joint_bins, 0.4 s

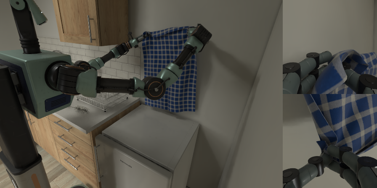R joints 70 44 63 80 -62 -123, 724 -488 663, 92 39 5, -39 92 6, 0, tips 0 -6 146, 12 4 148, -12 4 147. L joints 71 -21 42 97 -30 5, 784 -136 632, 56 -69 46, -80 -60 7, 0, tips 0 6 147, 12 -5 147, -12 -6 148. Torso joints 792. Camera -232 -759 683, 76 50 -41, 56 -83 2

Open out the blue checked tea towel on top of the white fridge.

129 127 127 127 128 127 0 128 128 128 128 128 128 128 128 128 128 128 127 129 128 127 0 128 128 128 128 128 128 128 128 128 128
